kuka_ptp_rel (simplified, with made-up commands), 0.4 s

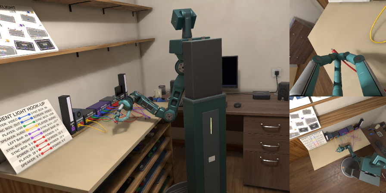R joints -52 13 115 82 -79 116, 162 452 928, -38 69 -62, 53 -38 -75, 0, tips 0 -8 152, 8 4 149, -7 4 149. Torso joints 575. Base. Camera -1232 844 1426, 89 -38 -25, -41 -91 -9

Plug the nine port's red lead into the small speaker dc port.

PTP_REL {A1 -1.51, A2 -8.75, A3 -0.45, A4 13.04, A5 27.59, A6 -18.45}
